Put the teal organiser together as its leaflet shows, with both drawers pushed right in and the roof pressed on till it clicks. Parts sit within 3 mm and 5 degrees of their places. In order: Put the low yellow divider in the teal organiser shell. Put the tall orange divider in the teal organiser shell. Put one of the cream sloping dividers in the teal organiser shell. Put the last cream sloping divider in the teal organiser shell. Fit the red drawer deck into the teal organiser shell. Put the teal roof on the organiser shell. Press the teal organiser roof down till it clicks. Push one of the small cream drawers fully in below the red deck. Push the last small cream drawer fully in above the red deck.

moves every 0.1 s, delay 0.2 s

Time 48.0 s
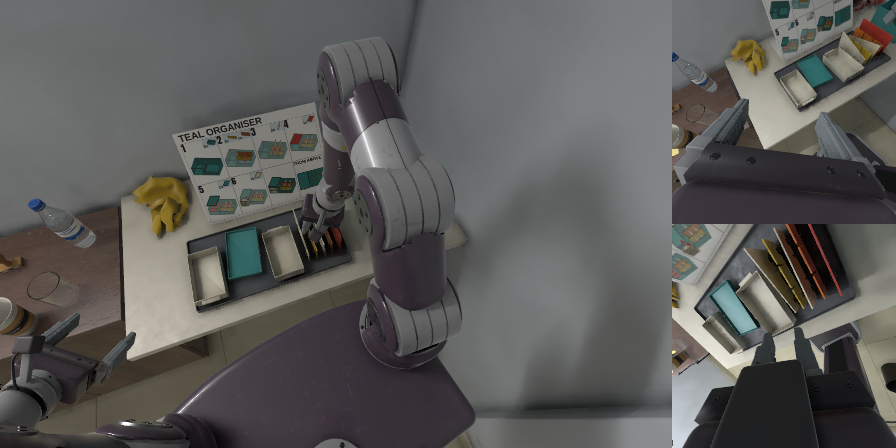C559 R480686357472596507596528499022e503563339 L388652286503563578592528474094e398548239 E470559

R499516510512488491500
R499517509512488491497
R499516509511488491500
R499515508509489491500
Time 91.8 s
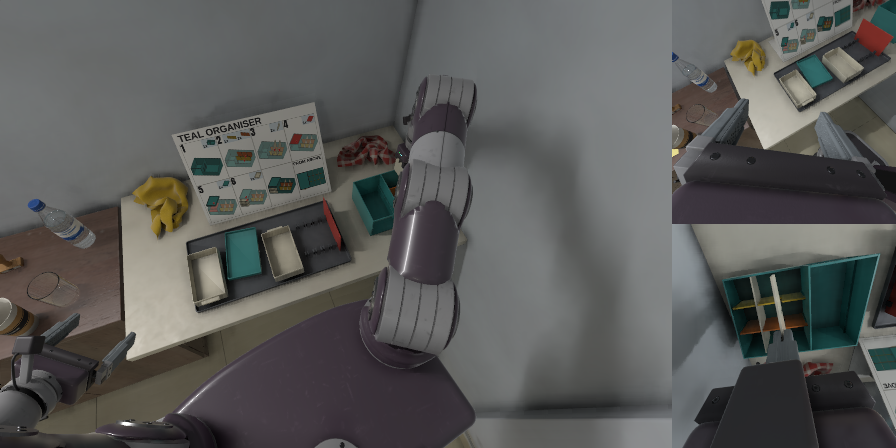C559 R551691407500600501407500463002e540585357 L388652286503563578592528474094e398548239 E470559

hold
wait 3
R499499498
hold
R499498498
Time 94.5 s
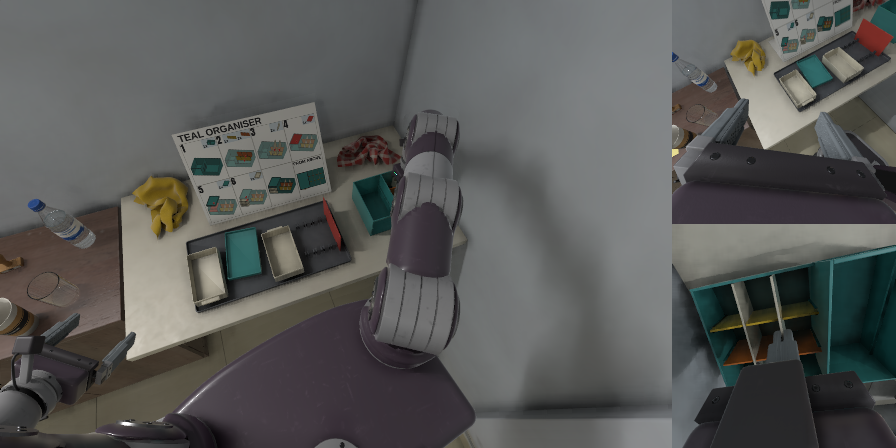C559 R551714408500600499407500464002e541607360 L388652286503563578592528474094e398548239 E470559

hold
hold
R500499499
hold
hold
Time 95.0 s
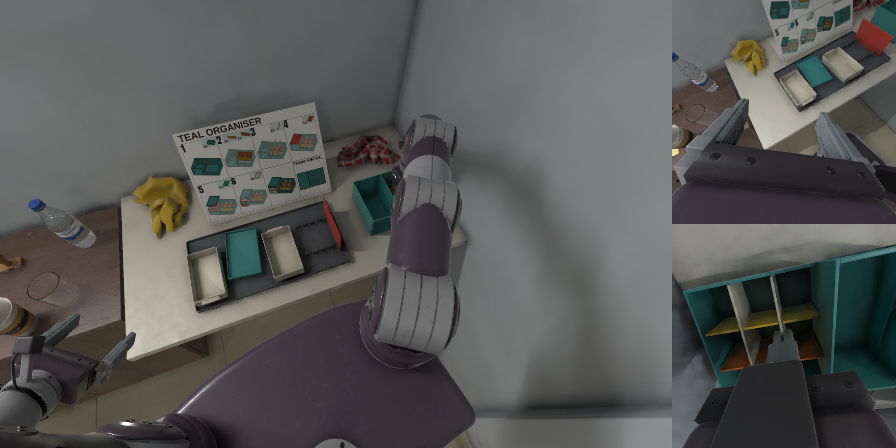C559 R551716408500600499407500464002e541609360 L388652286503563578592528474094e398548239 E470559

hold
R500499499500500500514
R500499499500500500508
hold
hold
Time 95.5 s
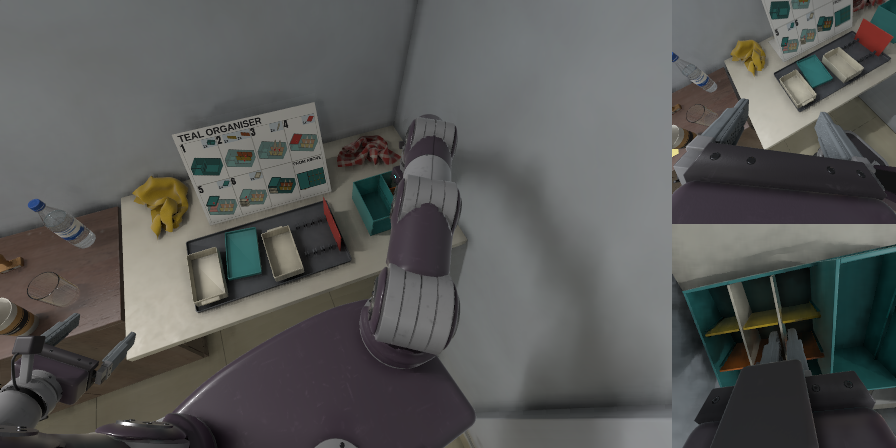C559 R551716408500600499407500464010e541609360 L388652286503563578592528474094e398548239 E470559

R500495499
R500487499
R500478498
R500469499
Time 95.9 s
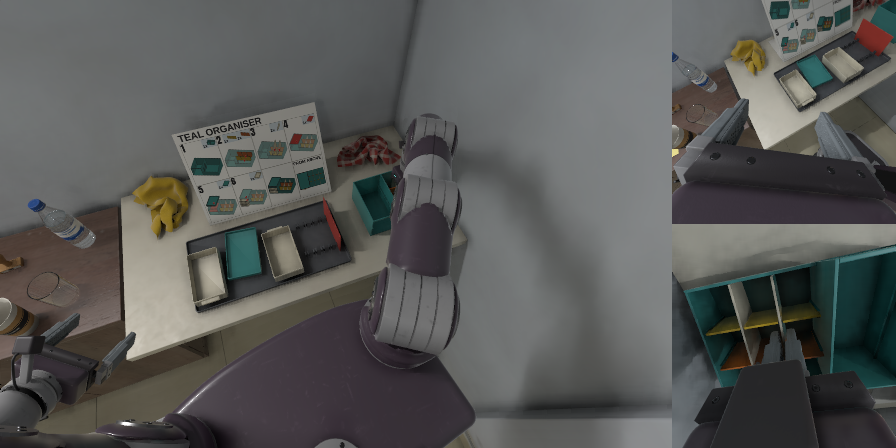C559 R551714408500600499407500464010e541606360 L388652286503563578592528474094e398548239 E470559

R500466499500500501500
R500471499
R500480498
R500490498
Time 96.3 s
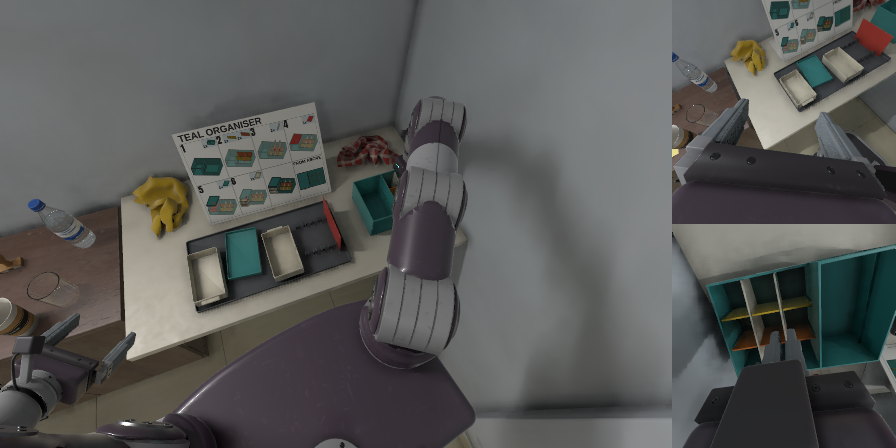C559 R551702408499600500407499464010e541595359 L388652286503563578592528474094e398548239 E470559

hold
hold
hold
R500498499 B500502499
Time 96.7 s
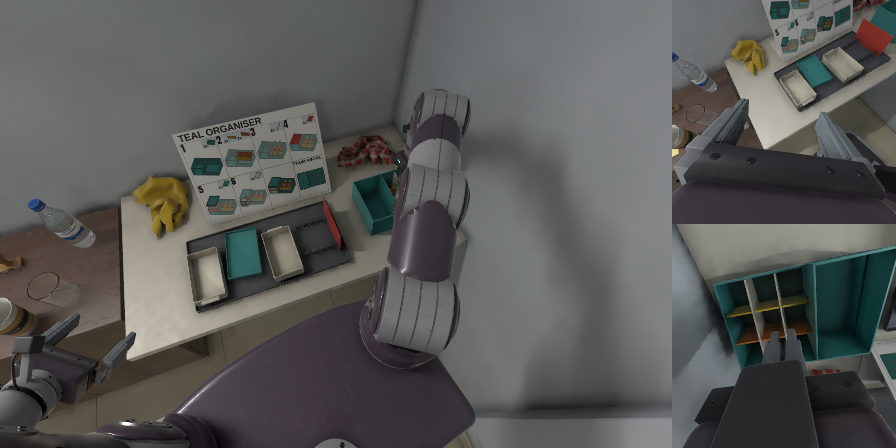C559 R551699408499600499407499464010e541593359 L388652286503563578592528474094e398548239 E470559

B501510496
B503522491
B505536485
B506547480
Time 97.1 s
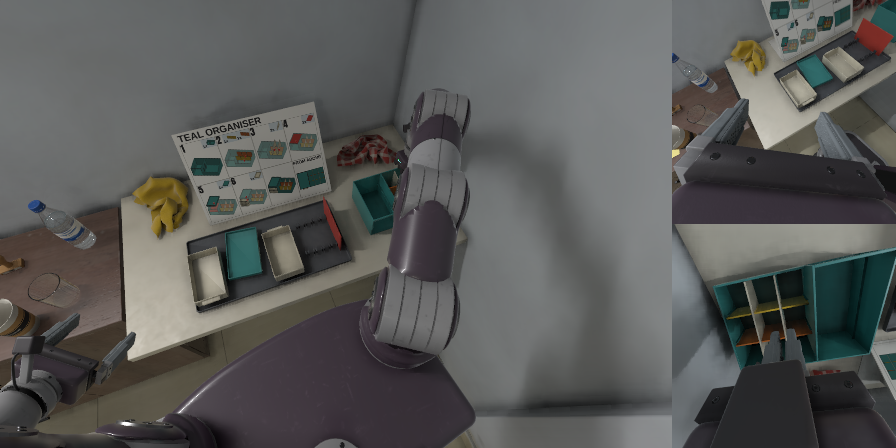C559 R550700407499600499407498464010e538593358 L387651286502563578592528474094e395548238 E470559

B508556477
B509561475
B509564474
B508563474
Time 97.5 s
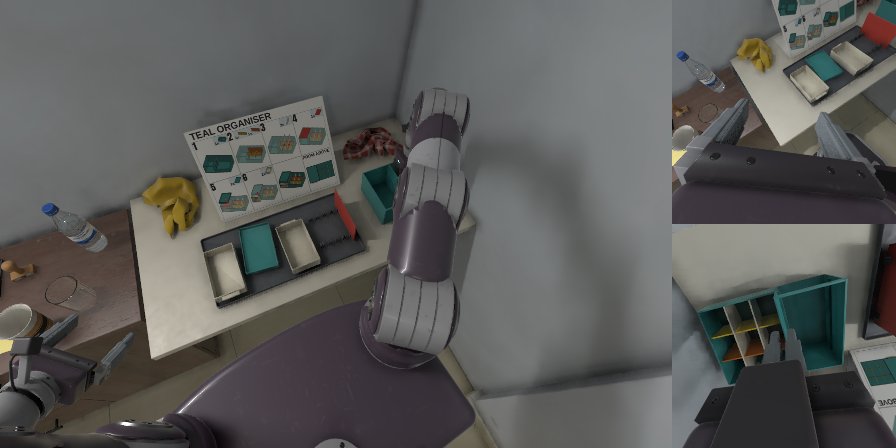C559 R551699408499600499407499464010e540593359 L388652286503563578593528474094e397548239 E470559

B508559475
B507551478
B506542483
B504530488
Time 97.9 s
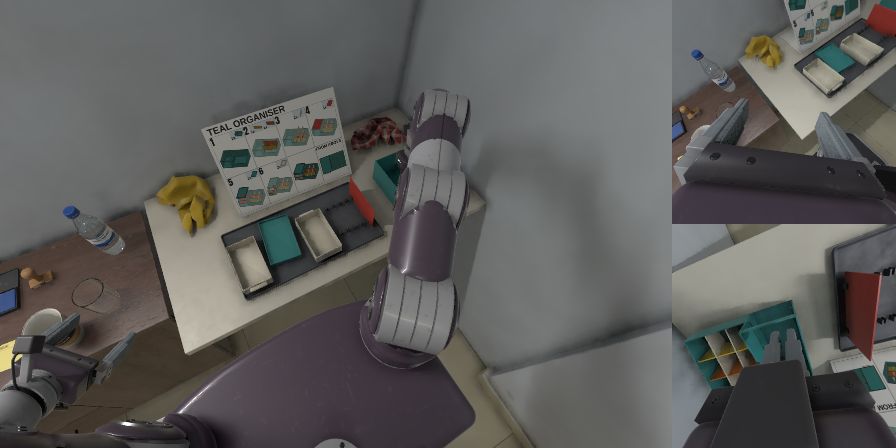C559 R552699408499600499407499464010e542593360 L388652287503563578593528474094e399548239 E470559

B502517493
hold
hold
hold
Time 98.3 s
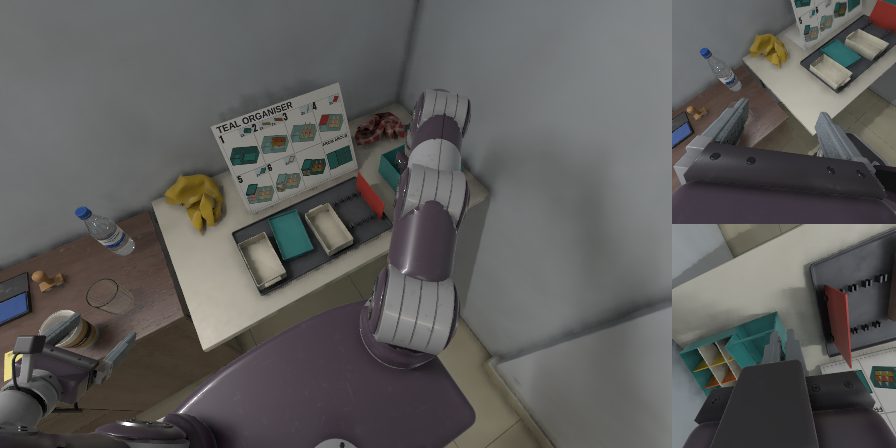C559 R552699408499600499407499464010e543593360 L389652287503563578593528474094e400548239 E470559

hold
hold
hold
hold
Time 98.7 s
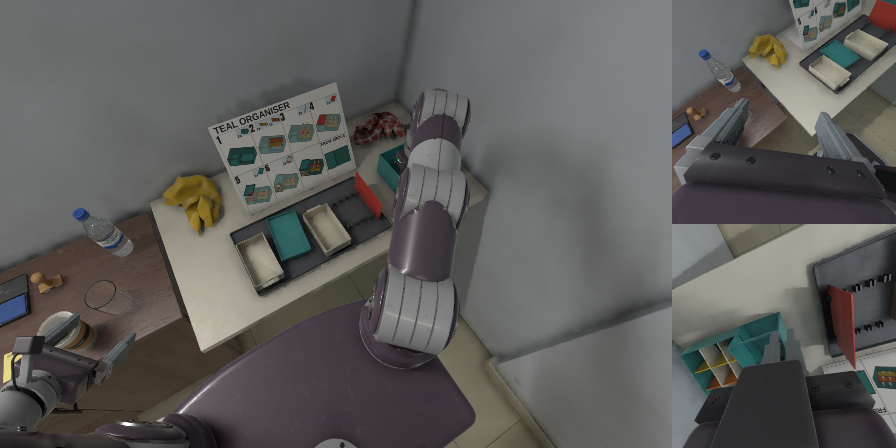C559 R551699408499600499407499464010e540593359 L388652286503563578592528474094e397548239 E470559

hold
hold
R500498499502497499500
R499496498504493498500
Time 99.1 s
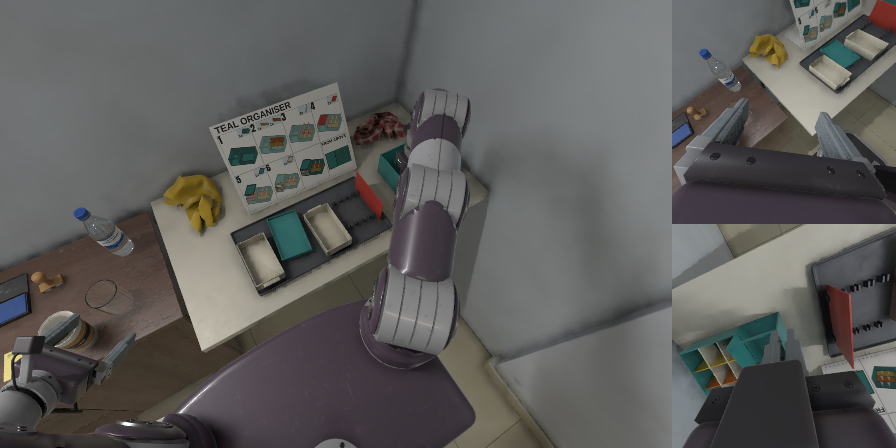C559 R551699408499600499407499464010e541593359 L388652286503563578592528474094e398548239 E470559

R498494497507490497500
R498494497509488497500
R499494497509486496500
R499493497509485496500
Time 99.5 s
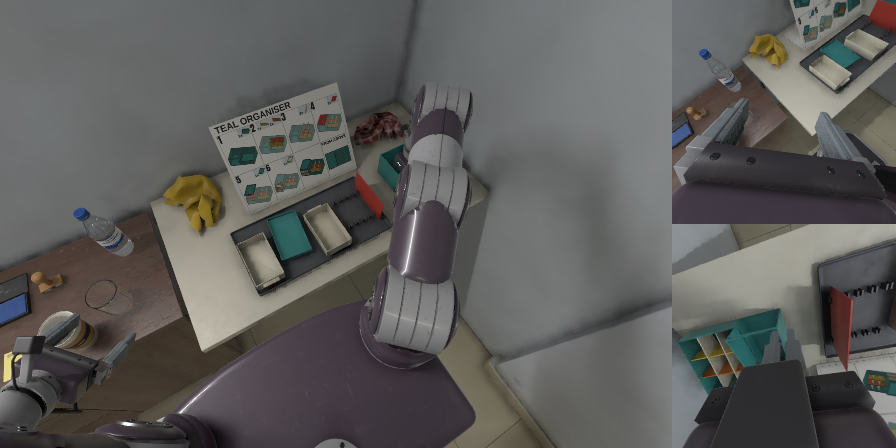C559 R551698407502600509412506452010e540587358 L388652286503563578592528474094e398548239 E470559

R498494497509484495500
R498495497509484494500
R498495497508484494500
R498495496507484494500
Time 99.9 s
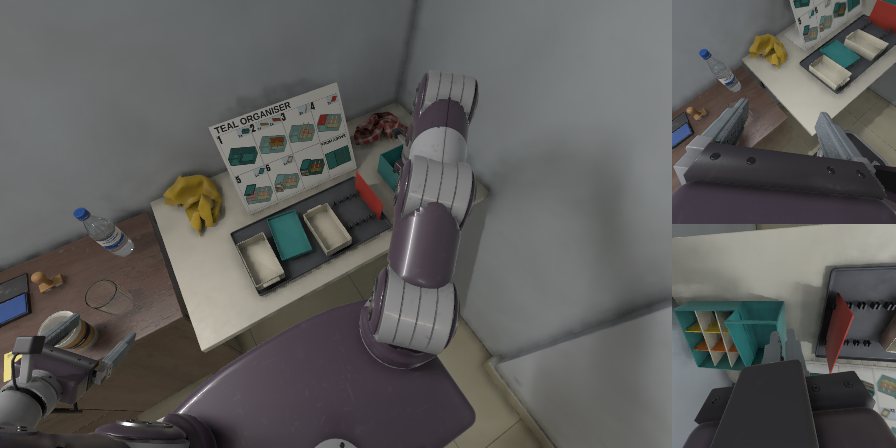C559 R550696407506597523426520435010e539581356 L388652286503563578592528474094e398548239 E470559

R498497495505483494500
R498497495503482494500
R498497494501482494500
R497497494500483494500
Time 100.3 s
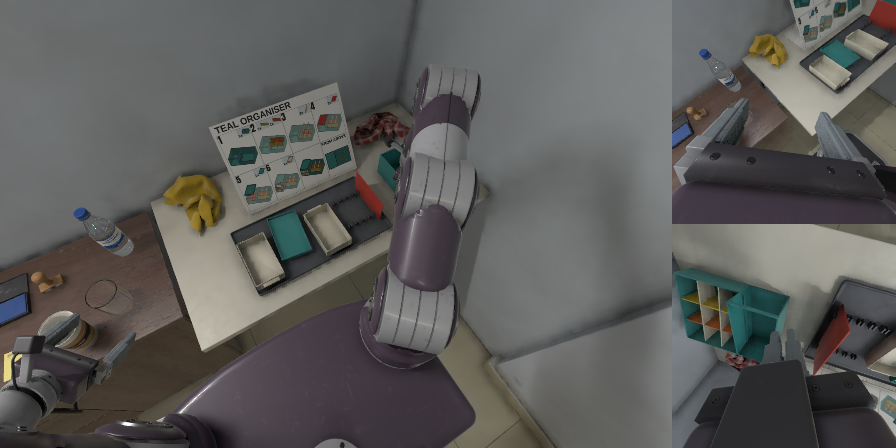C559 R549694405507595532447531421010e538578354 L388652286503563578592528474094e398548239 E470559

R497498493499483494500
R497498493498482493500
R497498493498482493500
R497498493499483493500
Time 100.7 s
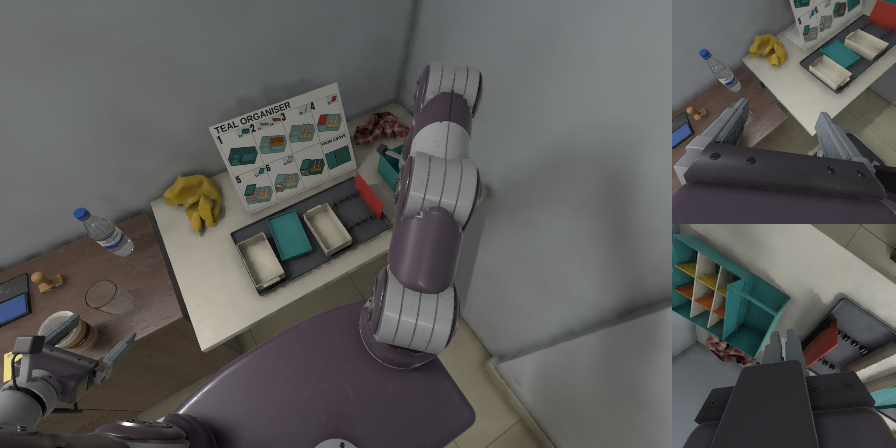C559 R548694403507594533472533410010e538577353 L388652286503563578592528474094e398548239 E470559

R497499493499483494500
R496499493499482494500
R497499494498482494500
R497499494499483493500
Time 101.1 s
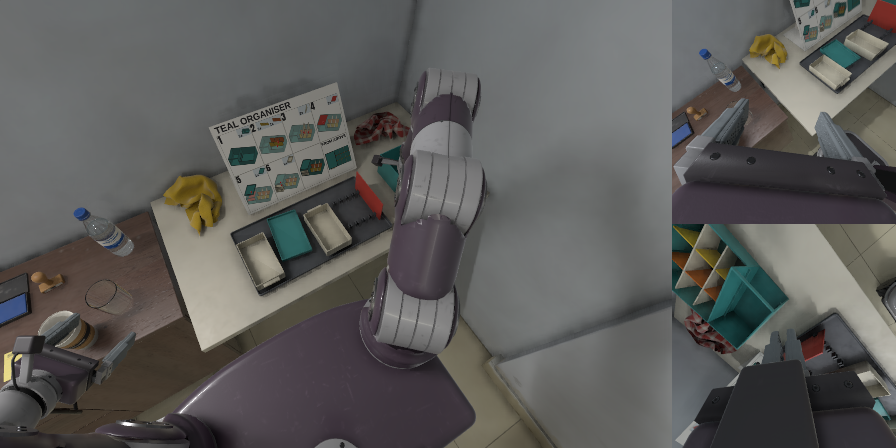C559 R547694401507594533500533406010e537577350 L388652286503563578592528474094e398548239 E470559

R497500493499483493500
R497499493499482494500
R497499493499482494500
R497500494499482494500
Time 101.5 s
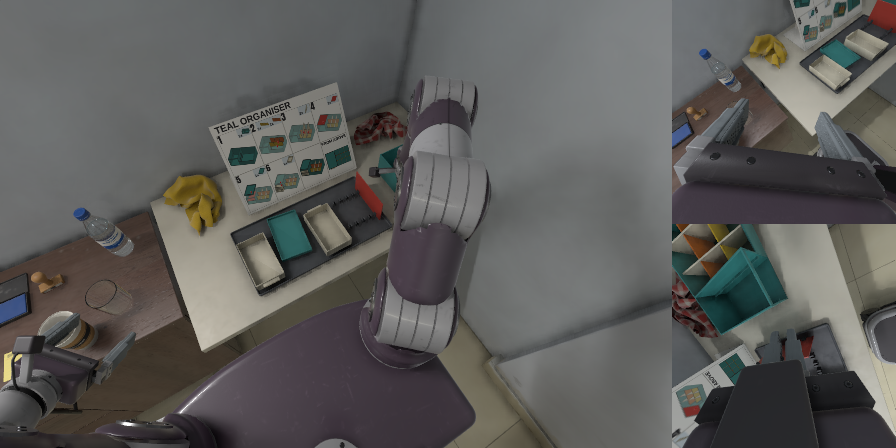C559 R546693399507594533527530409010e535578347 L388652286503563578592528474094e398548239 E470559

R497501494499482495500
R497501494500482495500
R497501494502482496500
R497500494503482496500e501503489 Le499500500
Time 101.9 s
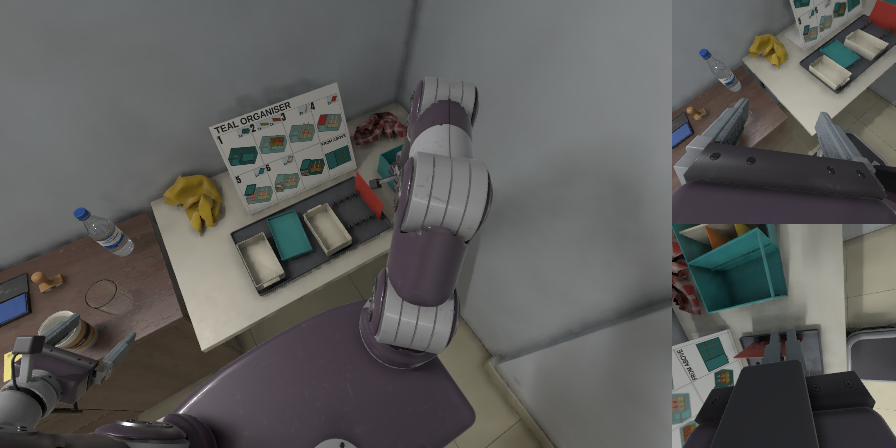C559 R544694396506594534553526419010e535578345 L388652286503563578592528474094e398548239 E470559

R497500494503482497500e502504488 Le498500500
R496500495504482498500e503505488 Le498500500
R496501495505482498500e505505489 Le498500500
R496501495506482498500
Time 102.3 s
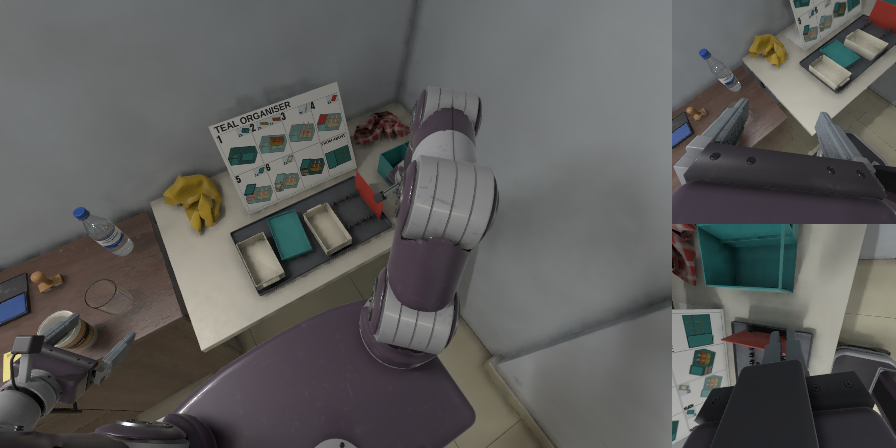C559 R543694395500592540573527438010e536579340 L388651286503563578592528474094e397547239 E470559

R496501495507482498500
R496501495507483498500
R496501495507483498500
R496501495508483498500
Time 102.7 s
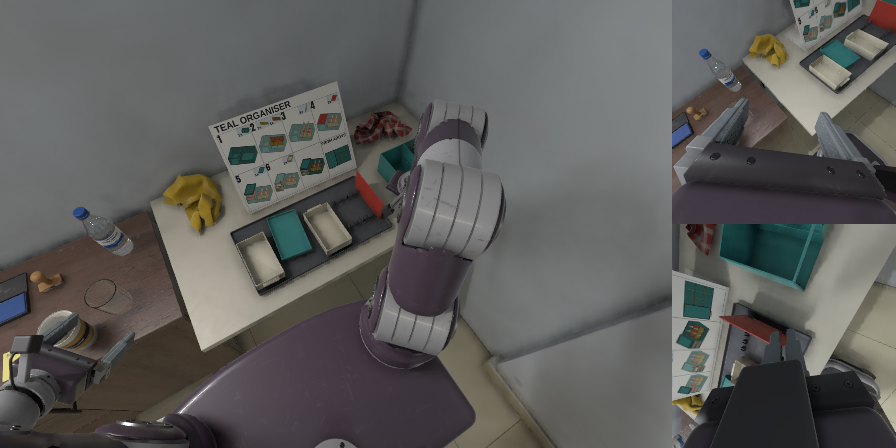C559 R541694393491588547588529462010e538581335 L388651286503563578592528474094e397547239 E470559

R497501496509483497500
R497502495509484497500
R496502495509484496500
R496502495509484496500
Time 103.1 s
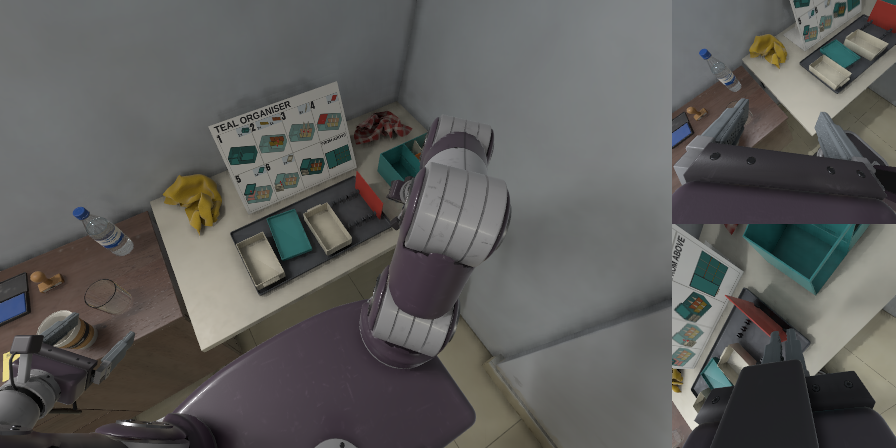C559 R539695391482582554595529488010e540585332 L388651286503563578592528474094e397547239 E470559

R496502495510484496500
R496503495510485496500
R496503495510485495500e507509499
R496503495511486495500e509509502
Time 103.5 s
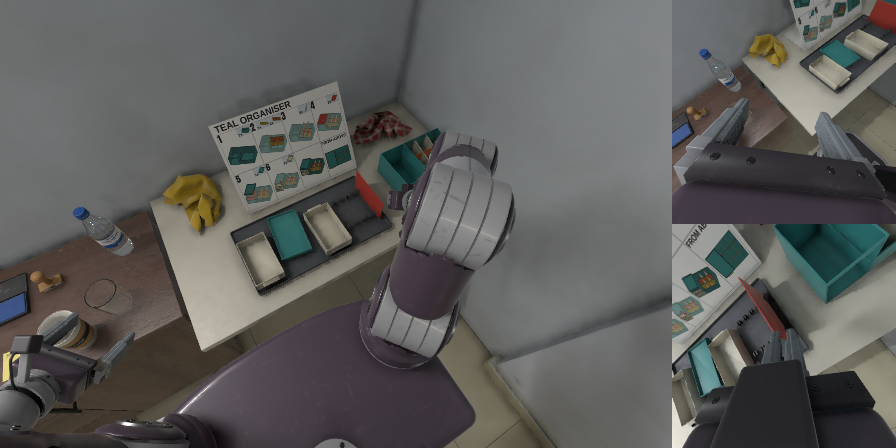C559 R537697389473575560596523514010e543589329 L388651286503563578592528474094e397547239 E470559

R496504495512486495500e510510504
R497505495512486494500
R497505495511487494500
R497506495510489495500
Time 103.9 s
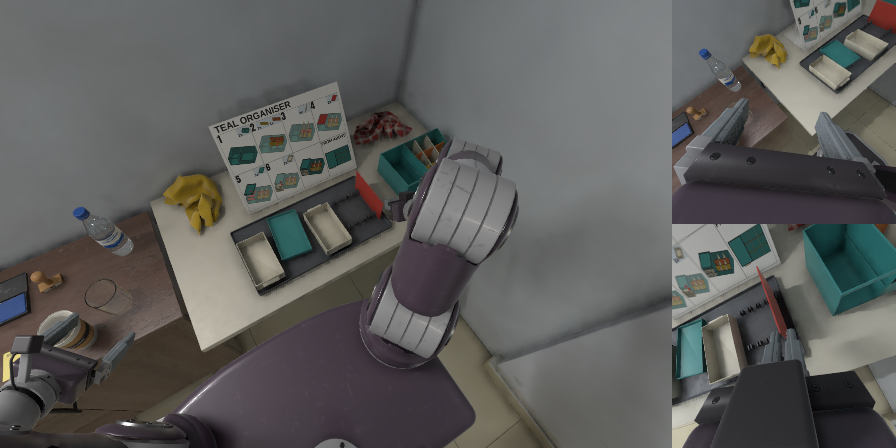C559 R536699388466567566592511537010e546594330 L388651286503563578592528474094e397548239 E470559

R498504496508492496500e507510502
R498503497505494498500e506506504
R499501499503497499500
hold
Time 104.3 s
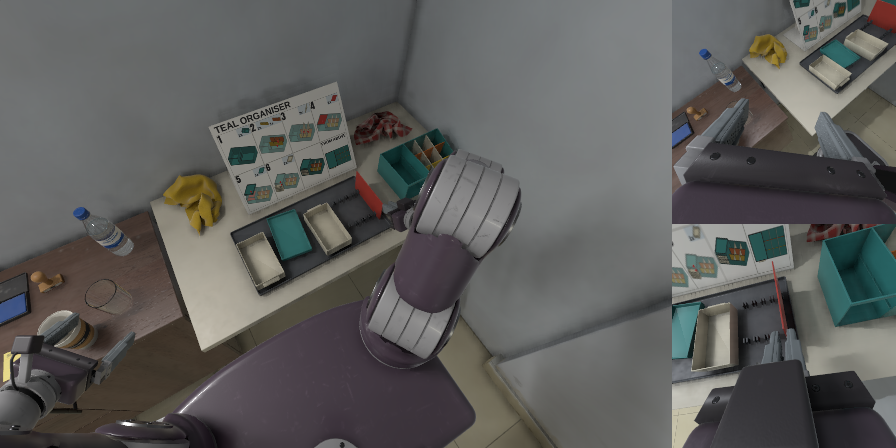C559 R534701386460562568587500550010e549599330 L388652286503563578592528474094e396548239 E470559

hold
hold
R497504506499500500500
R493510512
R491513515499500500500
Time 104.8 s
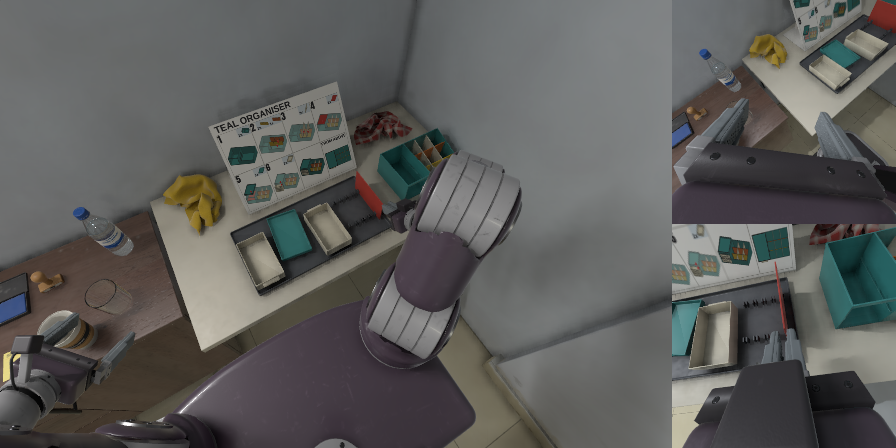C559 R534701386460561569586500550010e549600330 L388651286503563578592528474094e397548239 E470559

R491513514
R492511513
R494509511
R496505506
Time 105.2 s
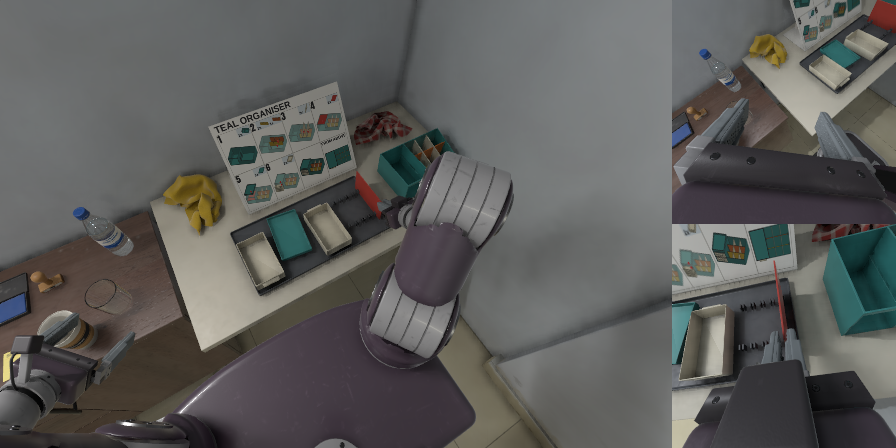C559 R531707393460562568586500551010e546605334 L388651286503563578592528474094e397548239 E470559

hold
hold
R500499499500500500490
R500499499
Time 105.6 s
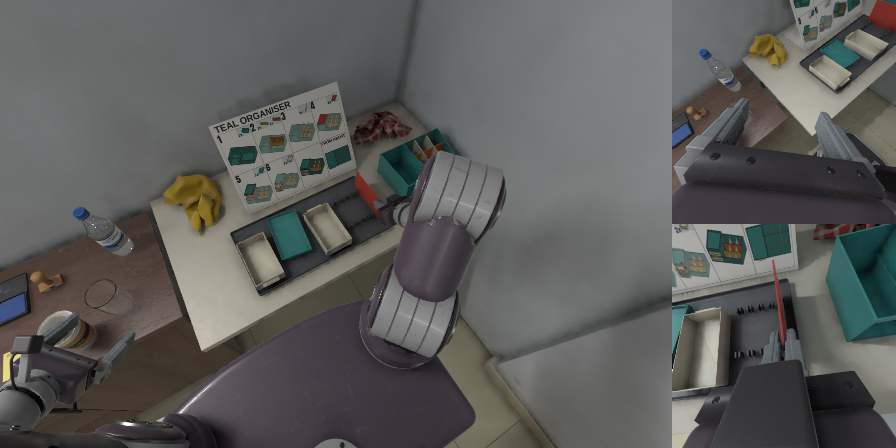C559 R529709395460562568586500551010e545607335 L388651286503563578592528474094e397548239 E470559

hold
hold
hold
hold
R500490499
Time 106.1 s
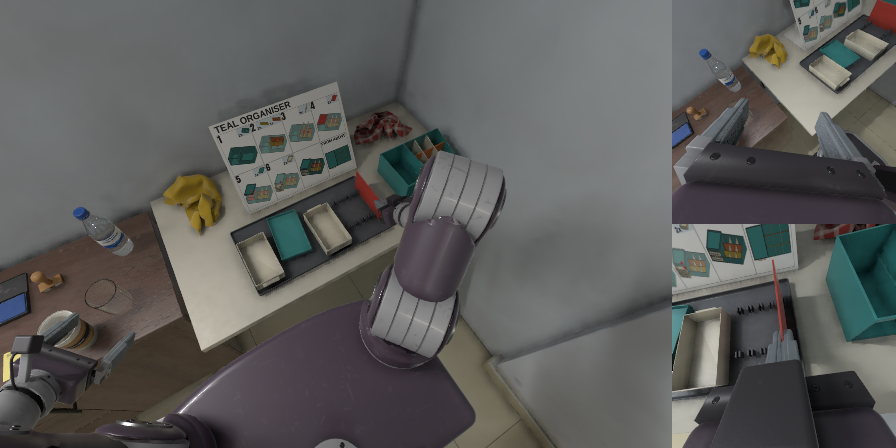C559 R529709395460562568586500551002e545607335 L388651286503563578592528474094e397548239 E470559

R501480499
R503473497501500499500
R507473493502500497500
R519482485506499492500
